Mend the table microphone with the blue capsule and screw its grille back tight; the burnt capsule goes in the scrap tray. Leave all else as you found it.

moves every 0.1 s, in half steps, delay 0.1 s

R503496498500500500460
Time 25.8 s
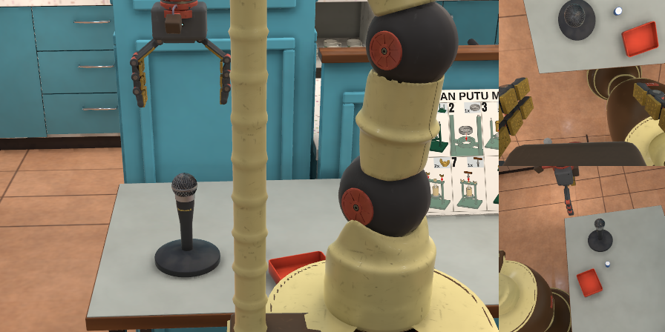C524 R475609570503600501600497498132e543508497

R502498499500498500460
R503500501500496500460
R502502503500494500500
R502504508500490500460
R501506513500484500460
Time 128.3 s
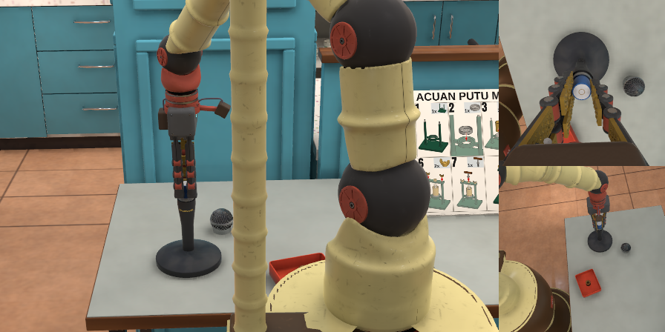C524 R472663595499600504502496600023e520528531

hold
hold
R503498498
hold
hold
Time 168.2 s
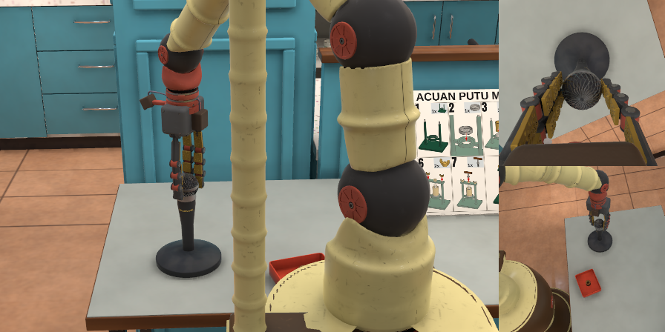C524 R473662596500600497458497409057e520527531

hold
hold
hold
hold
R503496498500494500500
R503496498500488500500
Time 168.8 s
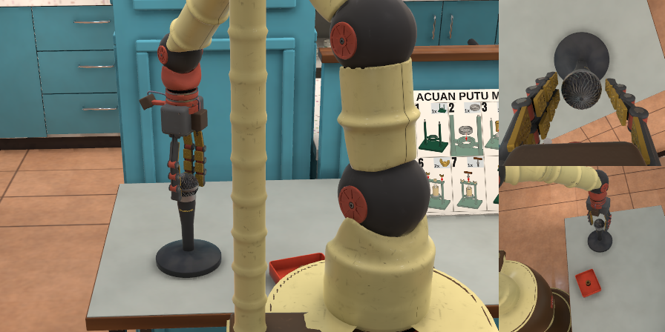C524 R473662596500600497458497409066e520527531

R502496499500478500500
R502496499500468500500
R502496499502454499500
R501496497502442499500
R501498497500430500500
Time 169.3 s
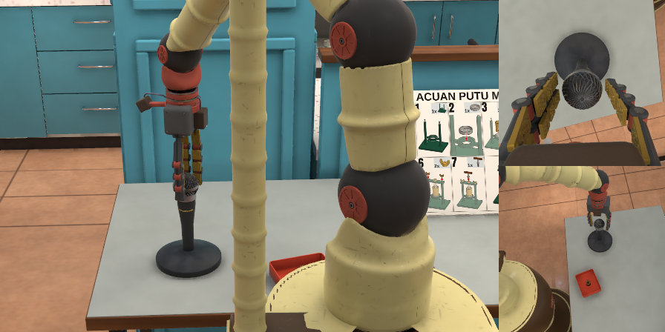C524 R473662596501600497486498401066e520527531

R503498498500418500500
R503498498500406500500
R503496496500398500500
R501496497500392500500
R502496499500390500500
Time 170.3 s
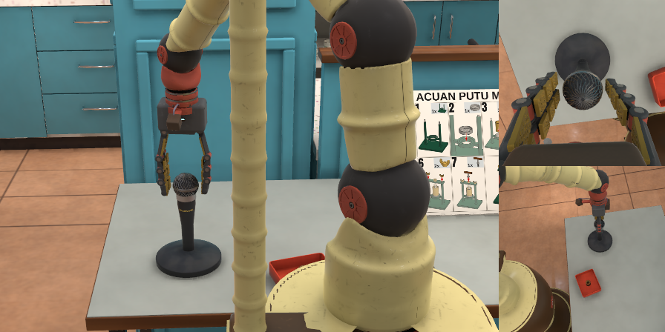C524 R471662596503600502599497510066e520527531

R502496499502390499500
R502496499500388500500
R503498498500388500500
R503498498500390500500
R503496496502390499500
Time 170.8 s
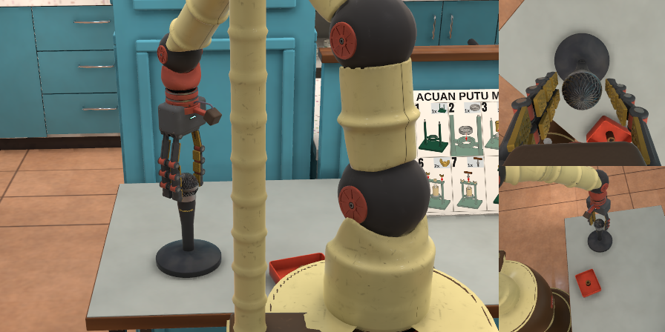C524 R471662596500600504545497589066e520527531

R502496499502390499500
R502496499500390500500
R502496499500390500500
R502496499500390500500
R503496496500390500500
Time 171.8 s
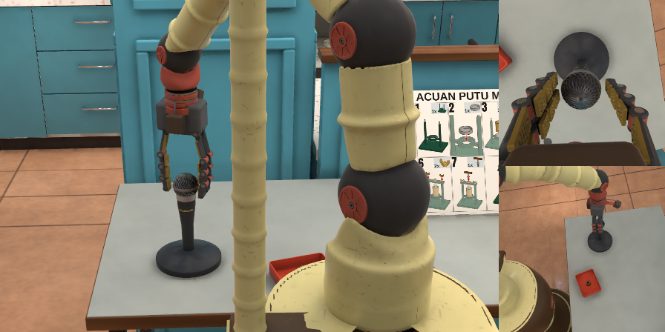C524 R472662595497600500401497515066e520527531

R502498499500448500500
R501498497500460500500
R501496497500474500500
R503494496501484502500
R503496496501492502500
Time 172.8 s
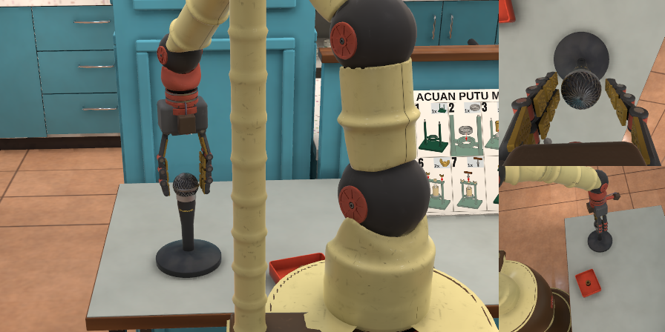C524 R472662596497600498403497475066e520527531

hold
hold
hold
hold
hold
hold
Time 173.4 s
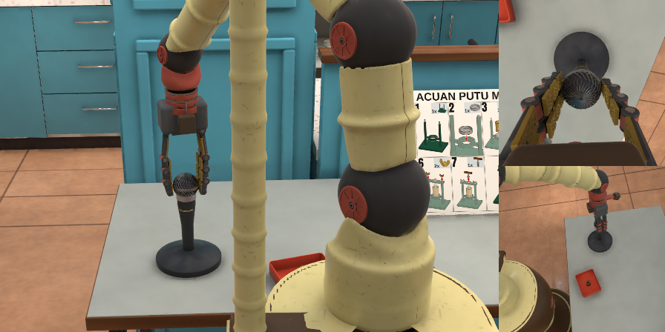C524 R473662596497600498403497475051e520527531

hold
hold
hold
R501496497500500500490
hold
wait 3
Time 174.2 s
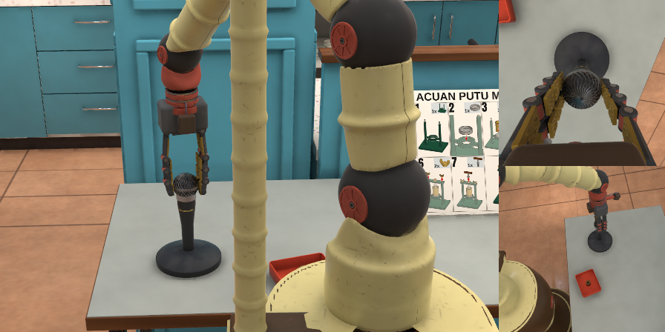C524 R473662596497600498403497475050e520527531

hold
R501496497500510500500
R501498497500524500500
R501498497500542500500
R501498497500556500500
R501498497500574500500
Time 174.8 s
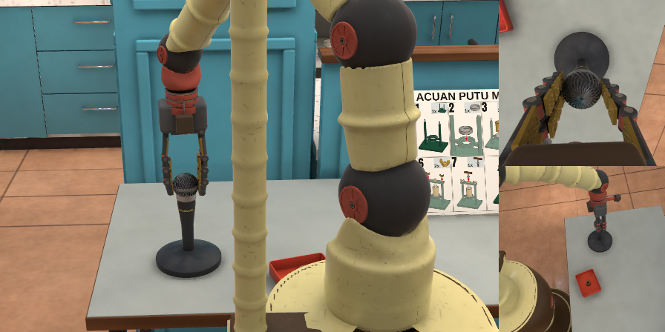C524 R473662596497600499400497491050e520527531

R502498499500590500500
R501498497500598500500
R501498497501598502500
R501498497501598502500
R501498497501598502500
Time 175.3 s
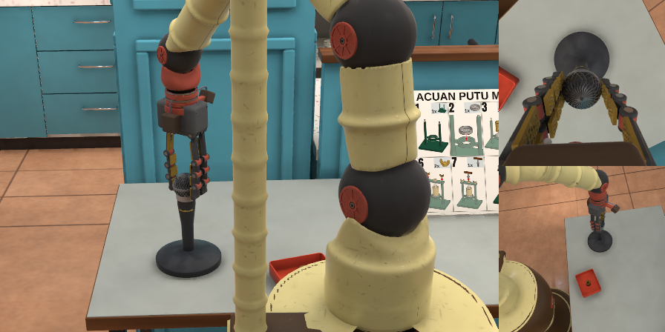C524 R472662595497600501422497563050e520527531

R501498497499598503500
R499498498499598503500
R499498498501598502500
R499498498501598502500
R499498498501598502500
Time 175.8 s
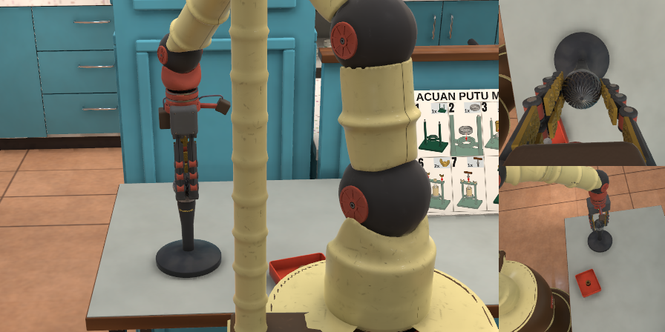C524 R472662595499600503506497600050e520527531

R501498497501600502500
R501498497501600502500
R501498497501598502500
R502498499501598502500
R502498499500596500500
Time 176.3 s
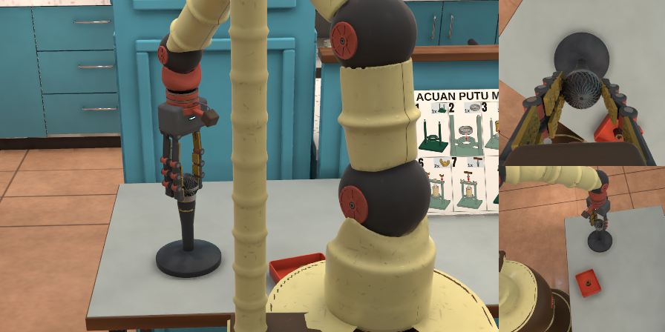C524 R472662596501600503575497566050e520527531

R502498499500590500500
R502498499500582500500
R502498499501570502500
R502496499501560502500
R502496499500550500500
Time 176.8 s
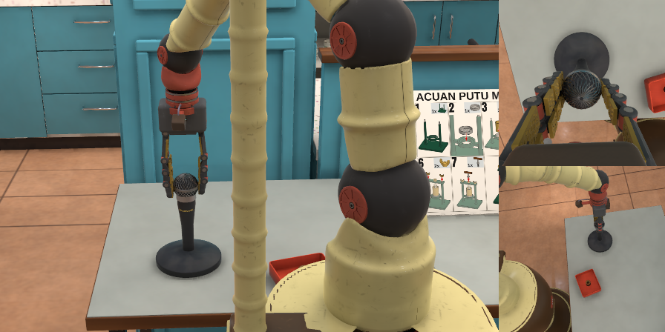C524 R472662596503600501599497490050e520527531

R502496499500542500500
R502498499501534502500
R502498499503530501500
R503498501502528499500
R503498501500528500500
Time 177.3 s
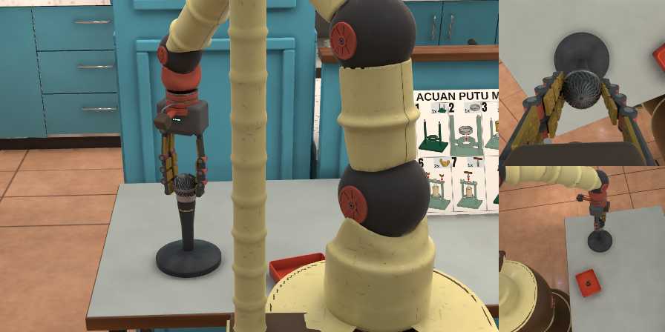C524 R472662596503600500591497459050e520527531

R503498501500526500500
R502498499500526500500
R502498499500528500500
R502498499500528500500
R502498499501526502500
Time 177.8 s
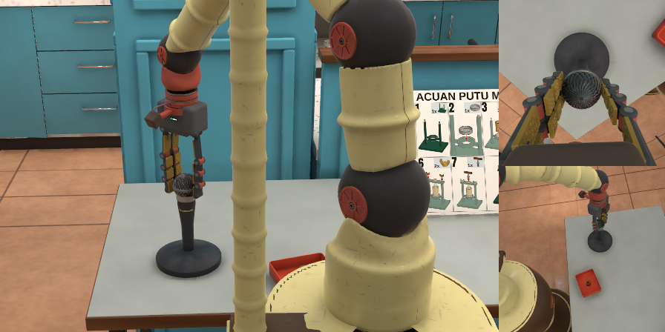C524 R472662596503600499576497436050e520527531

R502498499501526502500
R502498499500528500500
R502498499500528500500
R502496499501524502500
R502496499500520500500
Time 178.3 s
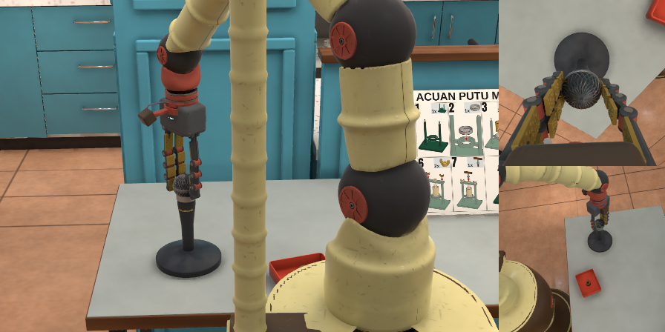C524 R472662596503600499560497420050e520528531

R502496499500518500500
R502496499501520502500
R502496499500520500500
R502496499500518500500
R502496499503518501500
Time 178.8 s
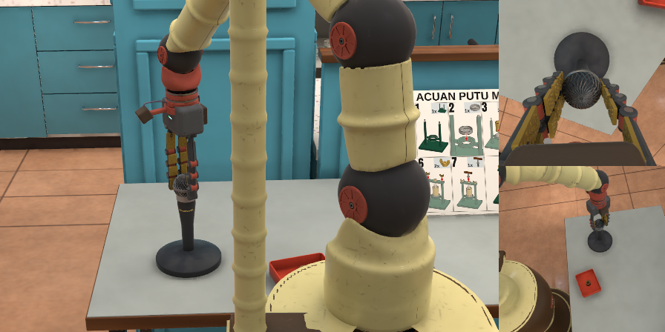C524 R472662596503600498543497410050e520527531

R502496499500520500500
R502496499500520500500
R503498501501520502500
R503498501501518502500
R503498501502518499500
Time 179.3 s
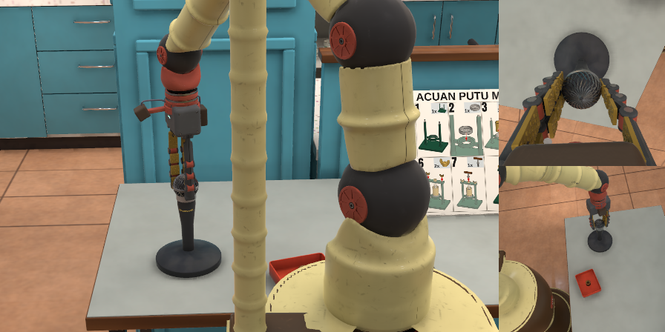C524 R472662596502600497527497404050e520528531

R503498501502520499500
R503498501501520502500
R503498501501518502500
R503498501500518500500
R503498501502520499500
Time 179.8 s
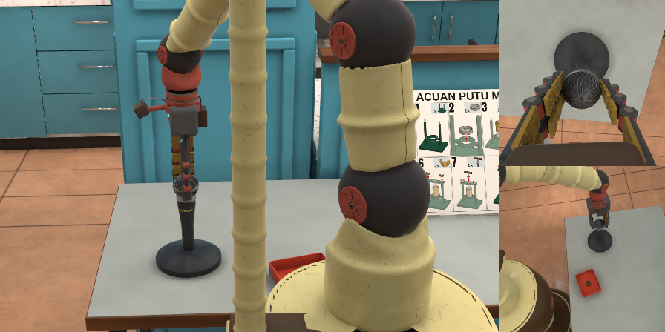C524 R472662596502600497510497401050e520528531

R503498501502520499500
R504498500500520500500
R503498498501518502500
R503498498501518502500
R503498498500520500500
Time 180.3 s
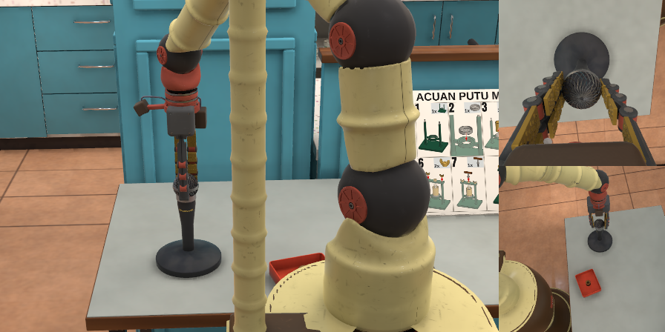C524 R472663596501600497493497400050e520528531

R503498498502520499500
R503498498502520499500
R503498498500516500500
R503498498500510500500
R503498498500508500500
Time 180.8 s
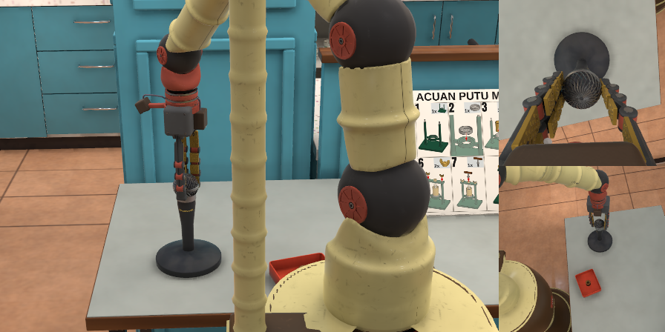C524 R473663596501600497478497403050e520528531

R503498498500508500500
R503498498500508500500
R503498498500506500500
R503498498500508500500
R503498498500508500500
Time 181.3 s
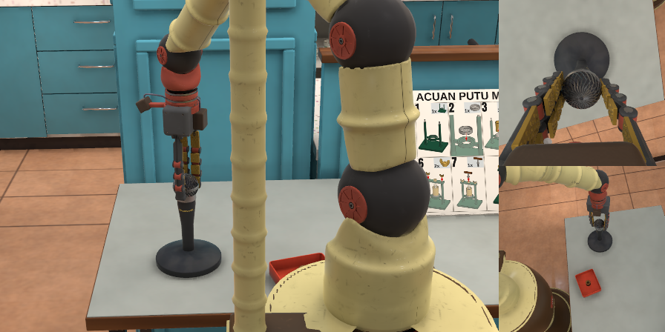C524 R473663596501600497473497404050e520528531

R503498498500508500500
R503498498500508500500
R503498498500508500500
R503498498500508500500
R503498498500508500500
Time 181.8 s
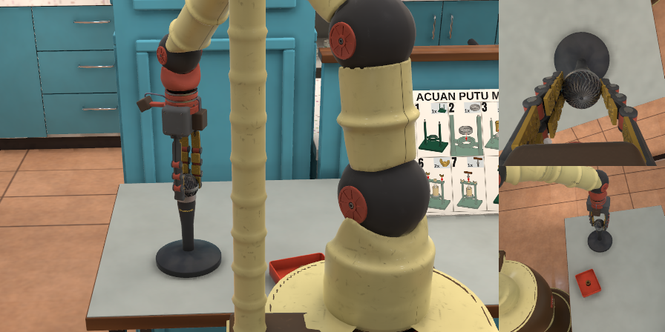C524 R472663596500600497468497405050e520528531

R503498498500508500500
R503498498500508500500
R505498497500508500500
R505498497500508500500
R505498497500508500500
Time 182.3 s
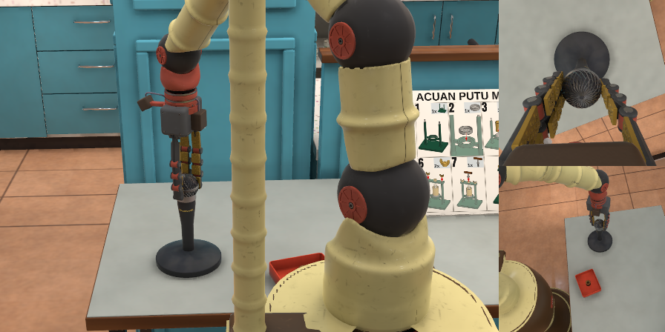C524 R472663596500600497462497408049e520528531

R503496498500498500500
R503496498500496500500
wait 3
R503496498500500500500
R503496496500502500500
R503496498500504500500
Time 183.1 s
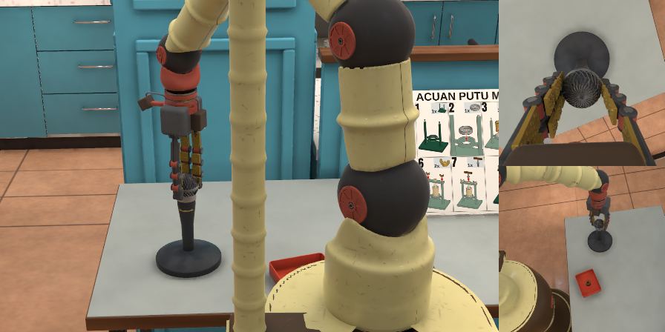C524 R472663596500600497461497408049e520528531

R503496498500506500500
R503496498500508500500
R503496498500508500500
hold
R503496496500504500500
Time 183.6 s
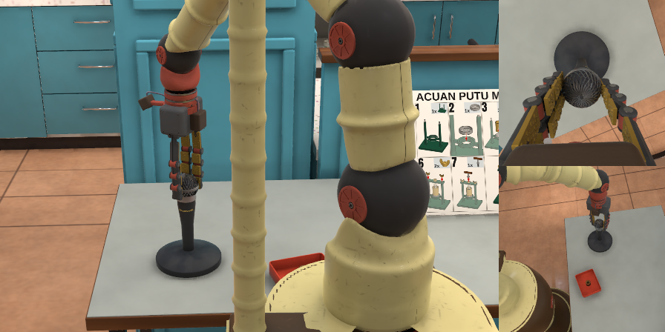C524 R472663596500600497457497410049e520528531

R503496496500504500500
R503496496500504500500
R503496496500504500500
R503496496500504500500
R503496496500504500500
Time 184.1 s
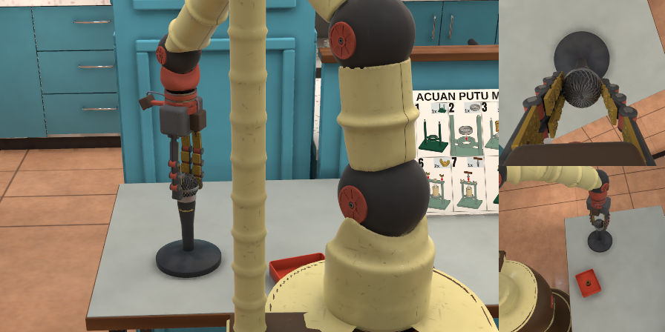C524 R472663596500600497456497410049e520528531

R503496496500504500500
R503496496500504500500
R503496496500504500500
R504496495500504500500
R504496495500506500500
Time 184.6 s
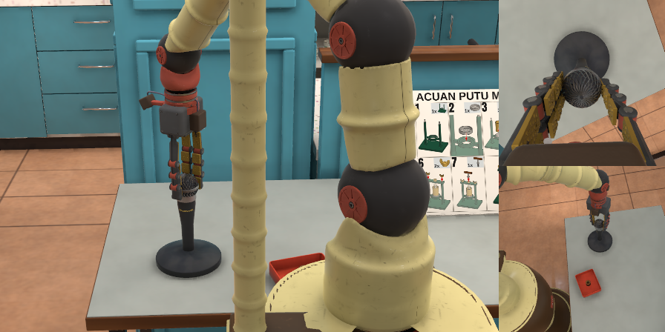C524 R472663596500600497454497411049e520527531

R504496495500506500500
R503496496500506500500
R503496496500508500500
R503496496500508500500
R503496496500508500500
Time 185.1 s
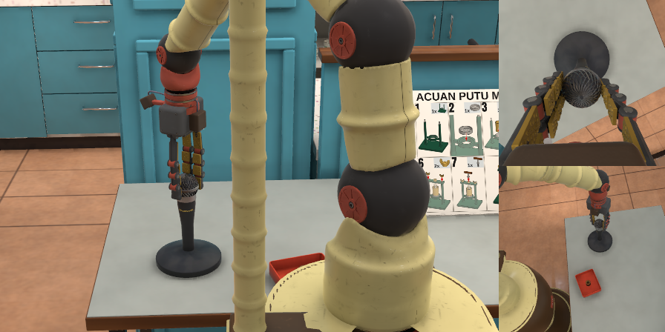C524 R472663596500600497451497413049e520527531

R503496496500508500500
R503496496500508500500
R503496496500508500500
R504496495500508500500
R504496495500510500500
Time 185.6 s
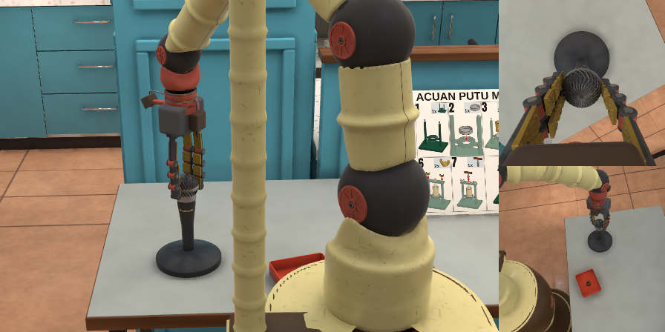C524 R472663596500600497447497415049e520528531

hold
R503496496500506500500
hold
R503496496500506500500
hold
R503496496500506500500
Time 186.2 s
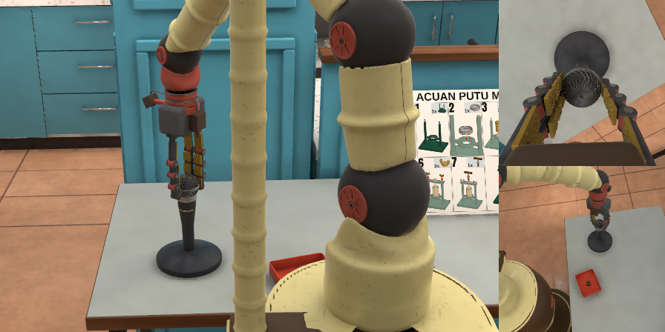C524 R472663596500600497445497417049e520527531

hold
hold
R503496496500504500522
hold
hold
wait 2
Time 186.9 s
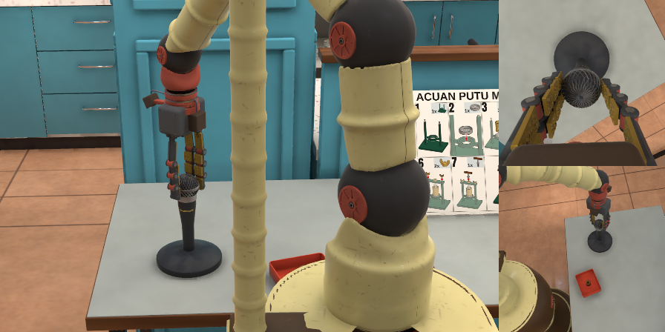C524 R472663596500600497443497418055e520527531

hold
hold
hold
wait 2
R501490497500500500523
R501484497
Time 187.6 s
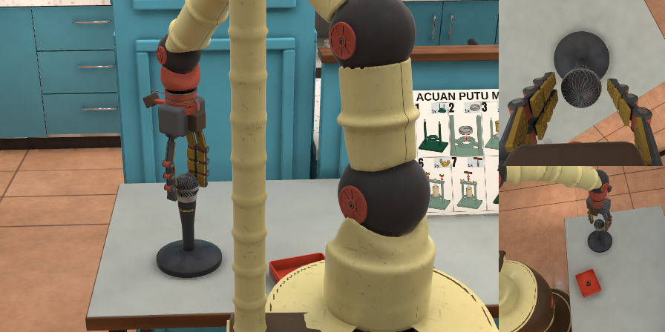C524 R472662596500600497443497418072e520527531

R502470499
R502460499
R502448499
R503442498
R503438496
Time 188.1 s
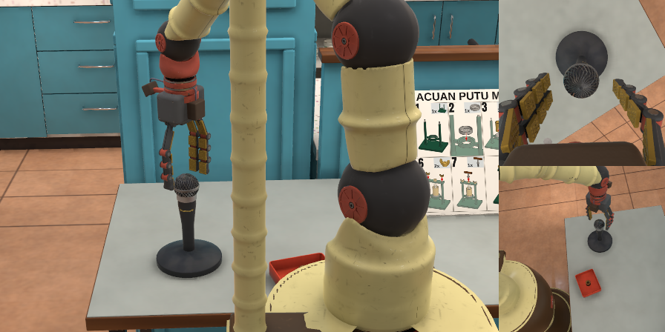C524 R472654596500600497443497418094e523524527

R503438496
R501440493
R502440487
R502442483
R501442481
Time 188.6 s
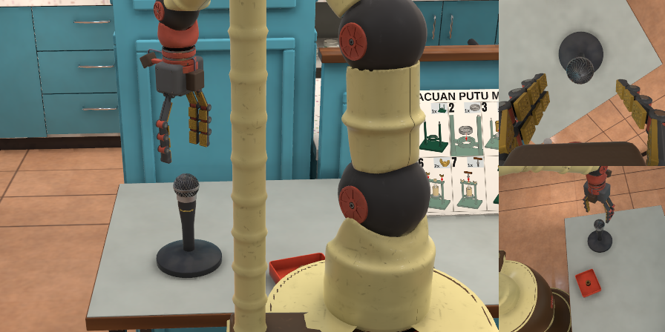C524 R472639595500600497443497418095e527518520

R501450481
R501458481
R501468486
R501478490
hold
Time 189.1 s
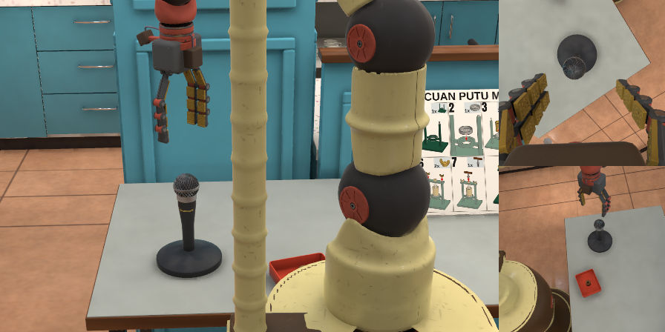C524 R472628591500600497443497418094e530516515

hold
hold
hold
hold
hold
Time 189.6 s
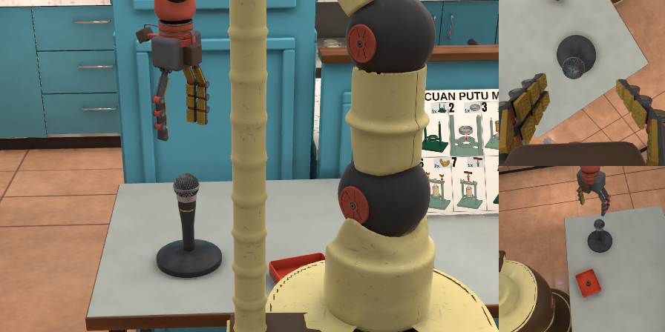C524 R472628591500600497443497418095e530516515

hold
hold
hold
hold
hold
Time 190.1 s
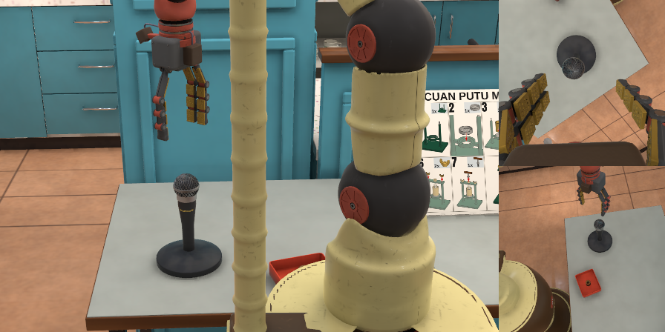C524 R472628591500600497443497418095e530516515

done
